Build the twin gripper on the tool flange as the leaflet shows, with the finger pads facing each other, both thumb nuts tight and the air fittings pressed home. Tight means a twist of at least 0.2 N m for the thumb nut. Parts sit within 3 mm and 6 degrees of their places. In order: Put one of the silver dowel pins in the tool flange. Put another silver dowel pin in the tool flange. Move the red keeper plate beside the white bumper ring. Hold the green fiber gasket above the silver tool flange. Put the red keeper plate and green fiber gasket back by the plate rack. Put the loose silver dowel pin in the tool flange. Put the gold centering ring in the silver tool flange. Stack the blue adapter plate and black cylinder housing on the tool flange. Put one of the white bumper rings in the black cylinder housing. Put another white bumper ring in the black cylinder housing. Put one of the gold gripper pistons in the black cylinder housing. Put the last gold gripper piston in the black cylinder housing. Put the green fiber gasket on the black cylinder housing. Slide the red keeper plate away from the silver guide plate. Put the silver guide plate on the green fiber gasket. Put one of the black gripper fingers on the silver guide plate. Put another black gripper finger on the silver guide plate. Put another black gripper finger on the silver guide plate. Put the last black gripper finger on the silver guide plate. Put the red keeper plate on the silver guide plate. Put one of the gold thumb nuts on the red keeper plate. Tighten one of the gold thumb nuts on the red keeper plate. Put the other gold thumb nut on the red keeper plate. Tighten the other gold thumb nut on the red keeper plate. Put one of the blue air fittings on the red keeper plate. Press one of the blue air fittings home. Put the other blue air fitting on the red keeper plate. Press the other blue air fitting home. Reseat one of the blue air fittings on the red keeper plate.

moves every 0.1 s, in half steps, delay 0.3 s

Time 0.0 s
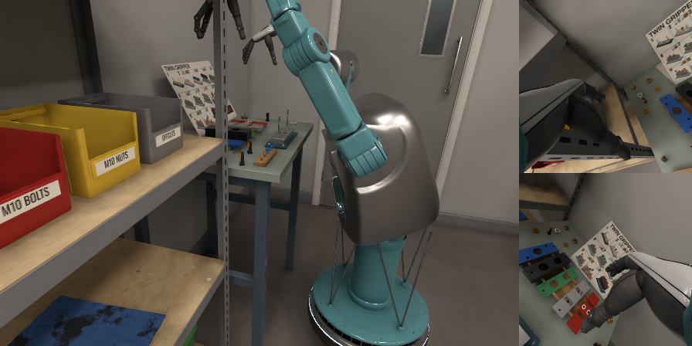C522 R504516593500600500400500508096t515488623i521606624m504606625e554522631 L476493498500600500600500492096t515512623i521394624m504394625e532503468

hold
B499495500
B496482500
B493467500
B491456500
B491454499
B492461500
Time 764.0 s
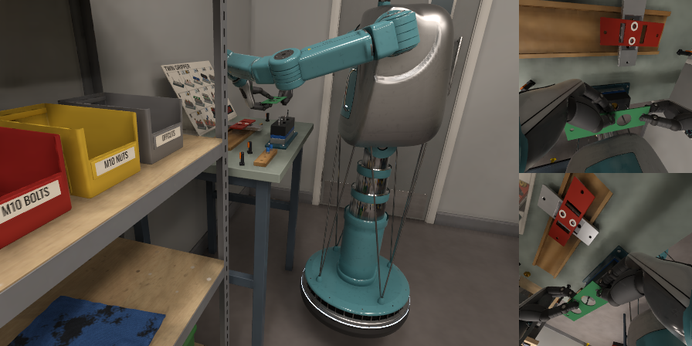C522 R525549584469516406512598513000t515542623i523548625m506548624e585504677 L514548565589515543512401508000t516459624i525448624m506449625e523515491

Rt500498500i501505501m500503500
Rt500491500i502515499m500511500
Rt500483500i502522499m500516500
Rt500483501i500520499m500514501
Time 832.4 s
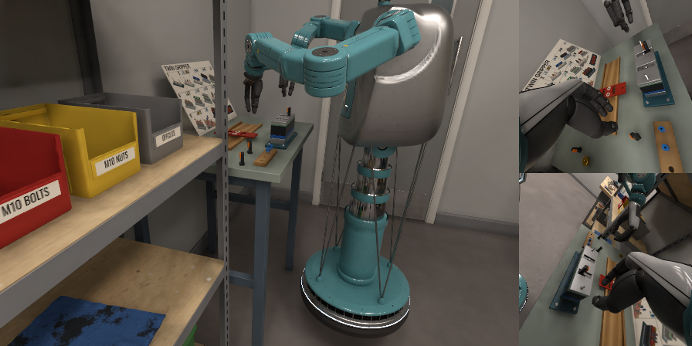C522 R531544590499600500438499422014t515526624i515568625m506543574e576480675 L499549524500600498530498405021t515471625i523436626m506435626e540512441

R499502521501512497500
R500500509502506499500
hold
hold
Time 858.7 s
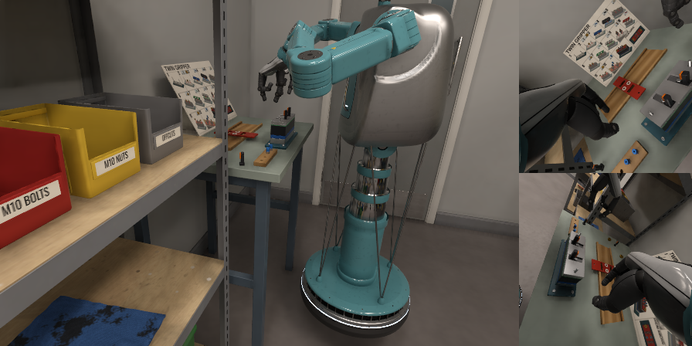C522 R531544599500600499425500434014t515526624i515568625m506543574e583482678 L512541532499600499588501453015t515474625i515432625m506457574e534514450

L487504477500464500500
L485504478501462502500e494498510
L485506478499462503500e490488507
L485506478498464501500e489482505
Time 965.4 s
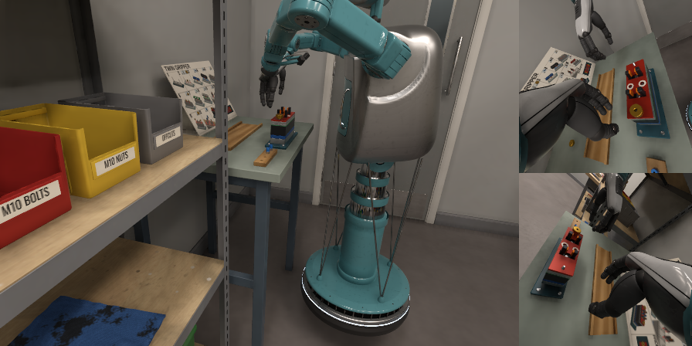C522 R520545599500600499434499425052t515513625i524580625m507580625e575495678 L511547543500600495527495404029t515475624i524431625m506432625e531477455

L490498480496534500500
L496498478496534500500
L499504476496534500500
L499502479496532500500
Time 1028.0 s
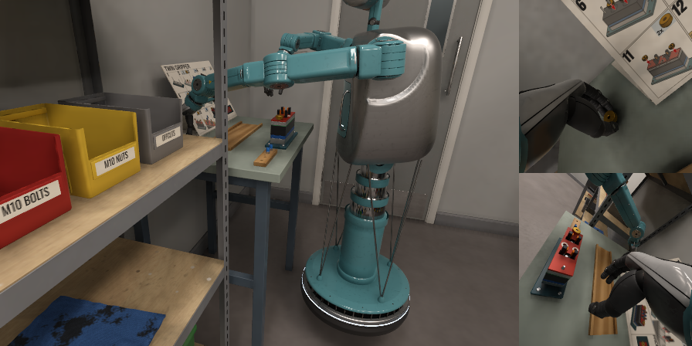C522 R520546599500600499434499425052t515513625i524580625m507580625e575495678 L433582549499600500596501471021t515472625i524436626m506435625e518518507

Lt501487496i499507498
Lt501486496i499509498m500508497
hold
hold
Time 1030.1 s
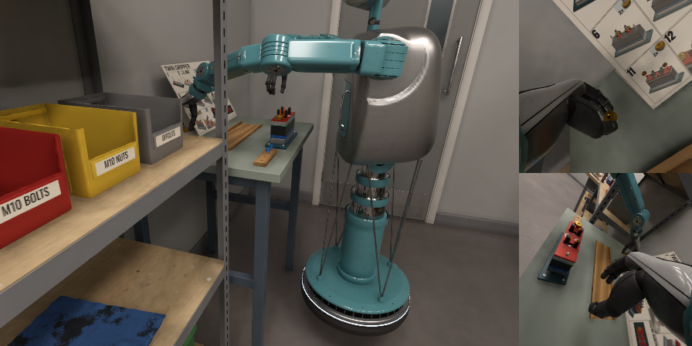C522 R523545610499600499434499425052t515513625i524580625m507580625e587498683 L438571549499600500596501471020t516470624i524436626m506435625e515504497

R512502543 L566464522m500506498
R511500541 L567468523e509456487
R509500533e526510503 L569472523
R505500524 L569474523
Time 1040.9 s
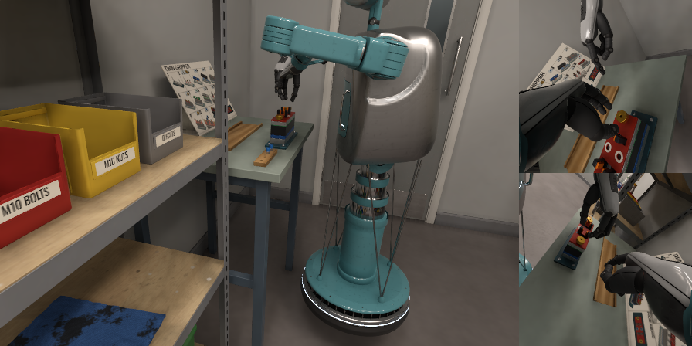C522 R528545621501600503443503418000t532578595i529610621m506540564e595500685 L532546576499600500564500423031t515476624i524430626m506430625e516493490

R500506449505476497500e443480479 L478500440500480500500
R498512450505478497500 L480502441500482500500
R497518453504484498500 L486504451500486500500
R498524459502490499500 L488506466499490498500
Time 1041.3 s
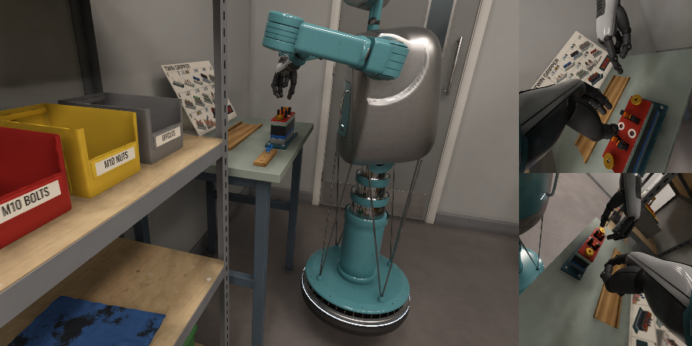C522 R528545610502600508459508409000t532578595i529610621m506540564e583497682 L527543563500600500573500431031t515476624i524430626m506430625e518491477

R499526474 L491502482
R500524487 L499500494500498500500
R500512496500500500500
hold
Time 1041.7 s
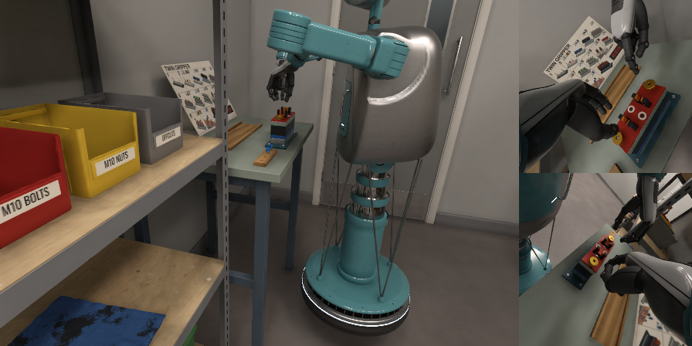C522 R528548600502599511471512405000t532578595i529610621m506540564e572495677 L523544553501600501580500440031t515476624i524430626m506430625e520492467

R500500500
hold
R500502500
R500508500
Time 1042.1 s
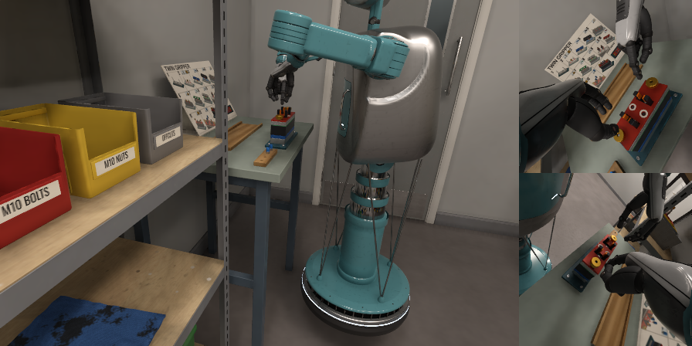C522 R528552598502599511471512405000t532578595i529610621m506540564e570495676 L523544552501600501580500441031t515476624i524430626m506430625e521492466

R500512500
R503516501
R503518501
R504516500
R504512500
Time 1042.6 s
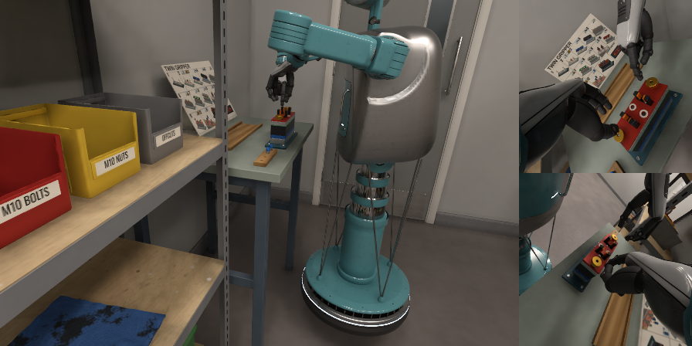C522 R528553598502599511471512405000t532578595i529610621m506540564e570497676 L523544552501600501580500441031t515476624i524430626m506430625e521492466

R506506504
R508502507
R511500508
R514500506e512494506
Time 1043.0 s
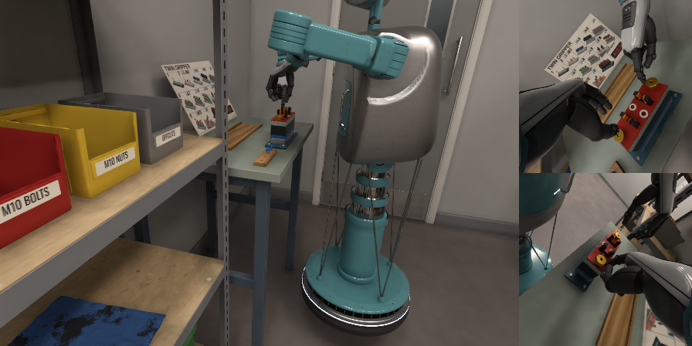C522 R529556598502599511471512405000t532578595i529610621m506540564e570498676 L523544552501600501580500441031t515476624i524430626m506430625e521492466

R515500504
R516500501 L500500500
R515498499
R515498499
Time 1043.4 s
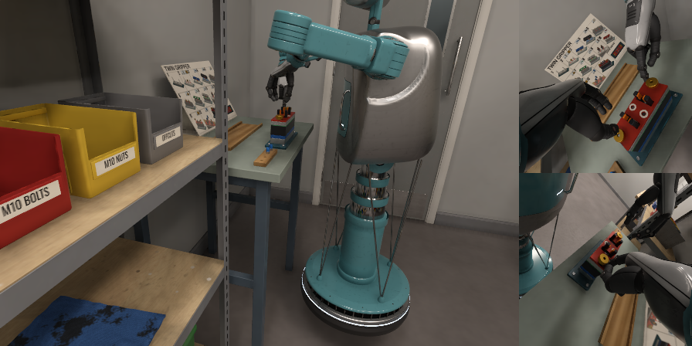C522 R531557599502599511471511405000t532578595i527610621m506540564e573497678 L523544552501600501580500441031t515476624i524430626m506430625e521493466

R514500498
R516500497
R515500495i505504499
R513500494i506505499
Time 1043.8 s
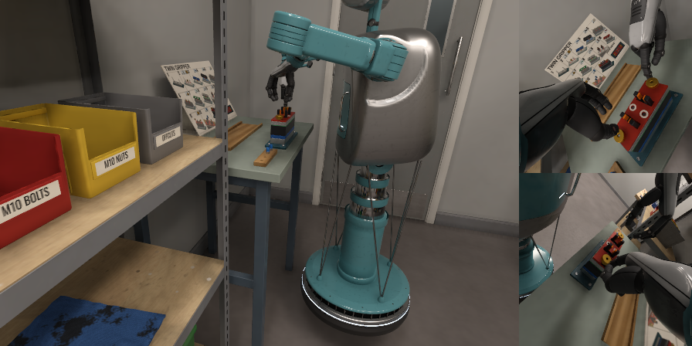C522 R533557600502599512470512405000t532578595i525607622m506540564e575498679 L523544552501600501580500441031t515476624i524430626m506430625e520493467

R511500490i506506498
R511500490
R508500489i504506498
R506500488i502508497
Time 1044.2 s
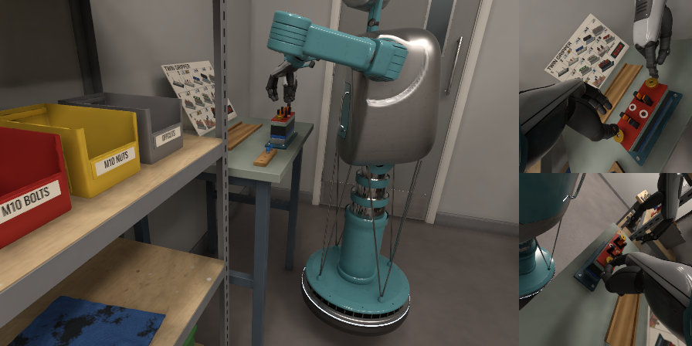C522 R536557600502599511471512405000t532578595i528605623m506540564e576498679 L523544552501600501580500441031t515476624i524430626m506430625e520493467

R505500487i502508497
R503500488
R501498488i501507497
R499500489i500506497
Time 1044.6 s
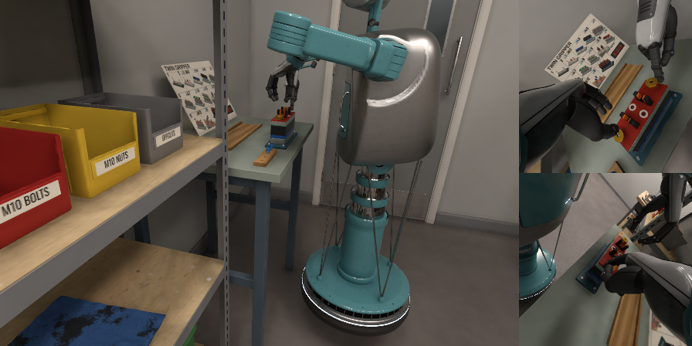C522 R537557598502599512471512405000t532578595i532606623m506540564e575498679 L523544552501600501580500441031t515476624i524430626m506430625e520493467

R497500490
R496500491i496500500
R496500491i496495502
R496502491i496494503
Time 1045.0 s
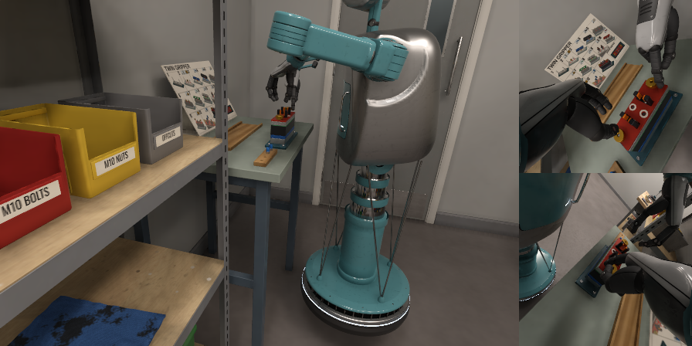C522 R538557596502599511472512405000t532578595i534614620m506540564e573497678 L523544552501600501580500441031t515476624i524430626m506430625e520493467

R495500494
R491500495i497497502
R489500496i497497501
R489500496i497498501
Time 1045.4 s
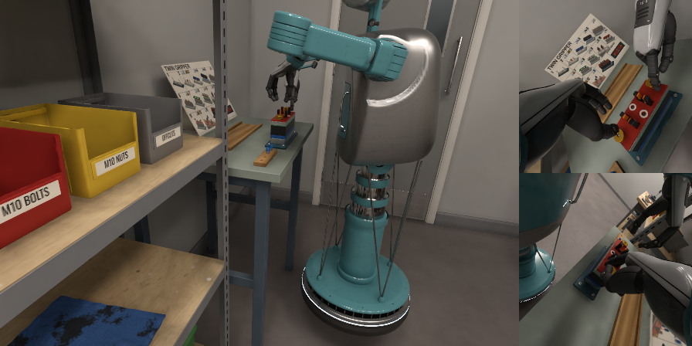C522 R537557594502599511472512405000t532578595i531612621m506540564e570497676 L523544552501600501580500441031t515476624i524430626m506430625e520493467

R488500499
R487500502i497497501
R487500502i496497501
R487500504
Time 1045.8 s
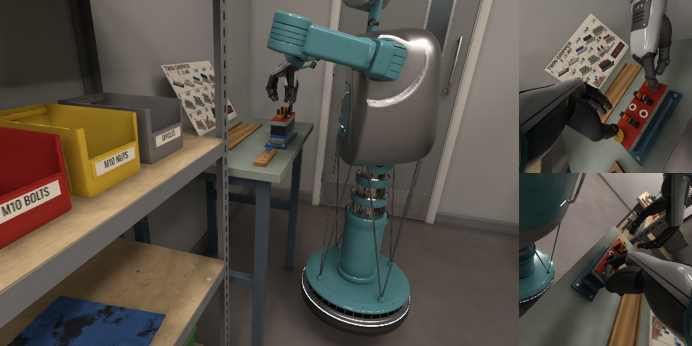C522 R536557592503599511472512405000t532578595i530611621m506540564e569496675 L523544552501600501580500441031t515476624i524430626m506430625e520493467

R487500506i496496501
R488500508
R491500509i498494502
R492500511
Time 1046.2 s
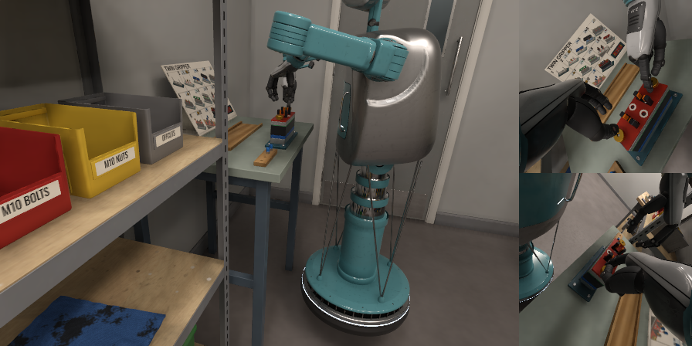C522 R534557592502599511472512405000t532578595i529612621m506540564e568497675 L523544552501600501580500441031t515476624i524430626m506430625e520493467

R494500512i500494502
R497500512i500493502
R497500512
R500502513i501493503
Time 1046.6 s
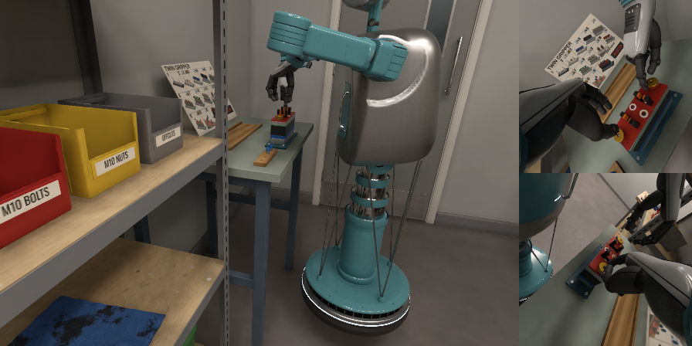C522 R531557593502599511472511405000t532578595i527612620m506540564e568497675 L523544552501600501580500441031t515476624i524430626m506430625e520493467

R503502512i502493503
R505500511
R505500511i503495502
R507502510
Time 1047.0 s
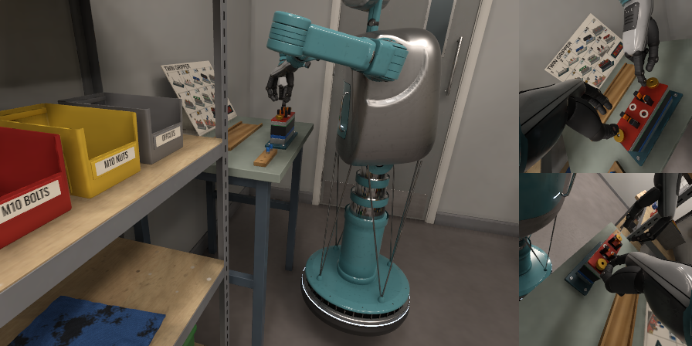C522 R530557596502599511471511405000t532578595i526609621m506540564e570497676 L523544552501600501580500441031t515476624i524430626m506430625e520493467

R511502508i504498500
R512502507i504501499
R512500507i504502499
R513500505i504501500e511494504
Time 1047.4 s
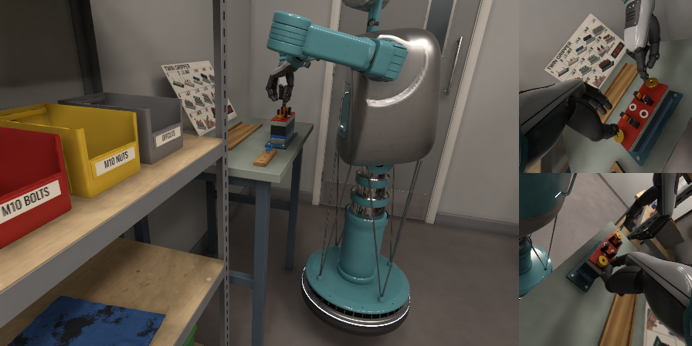C522 R531557598502599511471511405000t532578595i527604624m506540564e571498677 L523544552501600501580500441031t515476624i524430626m506430625e520493467

R516500501i505502499
R516500501i505503499
R515504499i505503499
R510502497i503505498
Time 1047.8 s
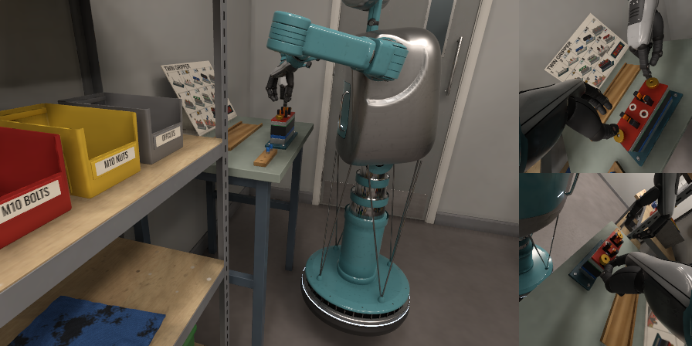C522 R532557600502599511470512405000t532578595i527605623m506540564e574498678 L523544552501600501580500441031t515476624i524430626m506430625e521492466

R512500497i502505498
R513498494i501506498
Ri501507497
R503500496i501508497
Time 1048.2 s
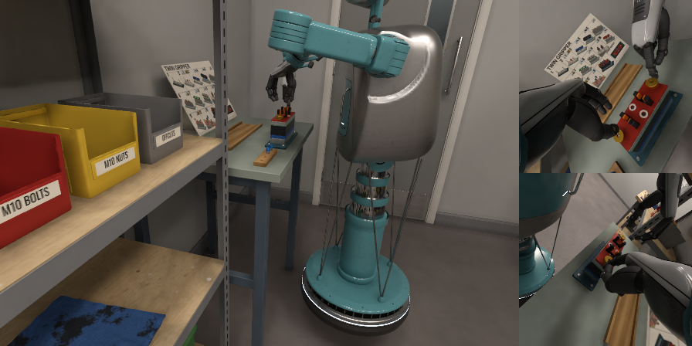C522 R534557600502599511471511405000t532578595i530604623m506540564e575498679 L523544552501600501580500441031t515476624i524430626m506430625e521492466

Ri501509497
Ri501510497
Ri501511496
R505498493
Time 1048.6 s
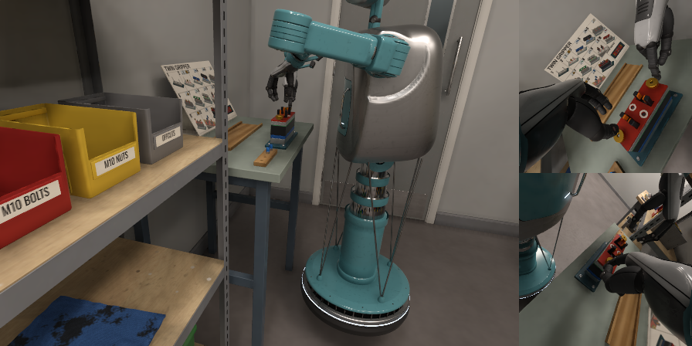C522 R536557600502599512471512405000t532578595i530605623m506540564e576498679 L523544552501600501580500441031t515476624i524430626m506430625e521492466

R508498489i500511496
R507500488i501512495
R505500487
R502498486
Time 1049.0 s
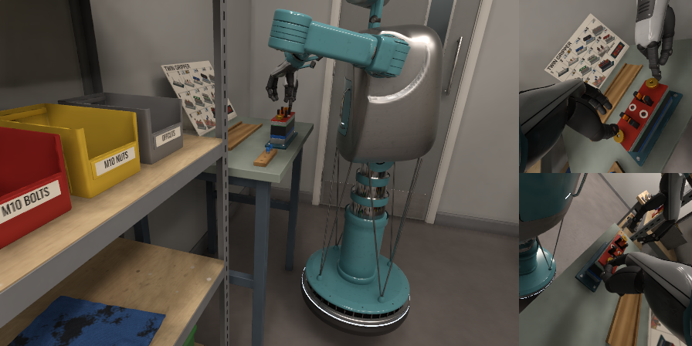C522 R537557599503599512471512405000t532578595i529605623m506540564e576498679 L523544552501600501580500441031t515476624i524430626m506430625e521492466

R500498487i499512495
R497498488
R497498488i497507496
R497498488i497503498
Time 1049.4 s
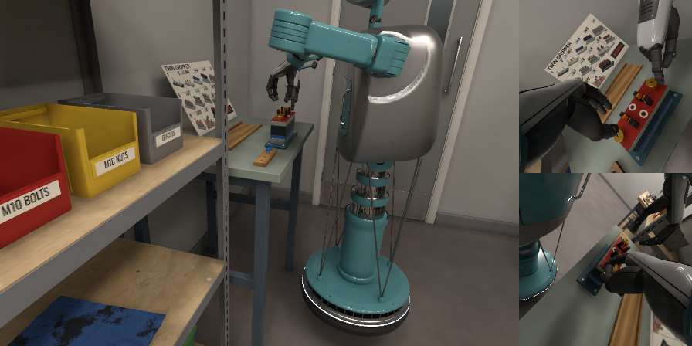C522 R538557597503599512472512405000t532578595i531611621m506540564e575498678 L523544552501600501580500441031t515476624i524430626m506430625e521492466

R496500491i497501499
R497500493
R497500493i499499500
R494500492i500493503
